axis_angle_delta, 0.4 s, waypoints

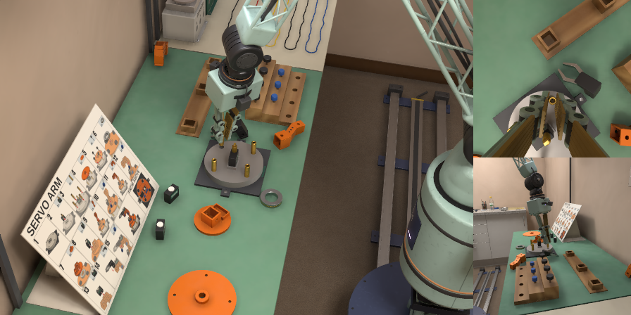R 692 -73 87, 15 -15 -98, -71 -71 0, 13. Base. Camera 419 1253 1339, 12 -70 -71, -98 -21 4

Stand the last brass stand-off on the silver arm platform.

position: 0.1 0.3 -1.1; rotation: -0.08 0.99 -0.14 0.8; gripper: 0.0
